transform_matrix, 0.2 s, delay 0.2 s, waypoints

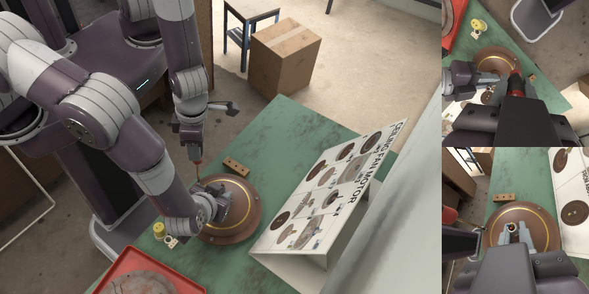R 419 47 102, -12 70 -71, 99 17 -1, 18. L 323 60 203, 0 -1 -100, -59 81 0, 33. Base. Camera 679 -282 865, -38 47 -80, 78 63 0
right matrix: -0.114 0.986 -0.125 0.419 0.697 0.169 0.697 0.047 0.708 -0.008 -0.707 0.102; gripper: 0.018
left matrix: -0.810 -0.587 -0.001 0.323 -0.587 0.810 -0.006 0.060 0.004 -0.004 -1.000 0.203; gripper: 0.033
base: 0.000 0.000 0.000

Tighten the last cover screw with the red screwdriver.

right matrix: -0.116 0.985 -0.128 0.420 0.696 0.172 0.697 0.047 0.708 -0.008 -0.706 0.102; gripper: 0.000
left matrix: -0.614 -0.789 -0.001 0.323 -0.789 0.614 -0.006 0.060 0.005 -0.003 -1.000 0.203; gripper: 0.023
base: 0.000 -0.001 0.000
